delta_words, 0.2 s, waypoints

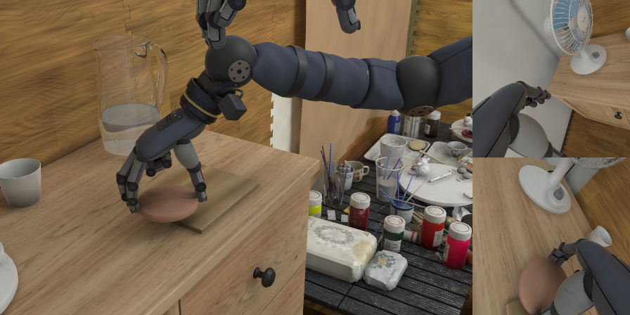R -109 420 697, 0 100 0, -98 0 -21, 84, tips 15 -5 125, 24 93 126, 6 94 125, -11 42 56, -22 41 51. L 37 107 455, 0 100 0, 98 0 21, 96, tips 15 12 123, 21 -106 124, 4 -106 125, -13 -107 122, -28 -104 102. Camera 468, -1 45 89, 100 1 0

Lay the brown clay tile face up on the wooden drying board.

R right 8 away 23 tipaway 0 close 15t500511501i500495500m500494500r500500500l501499500 L right 0
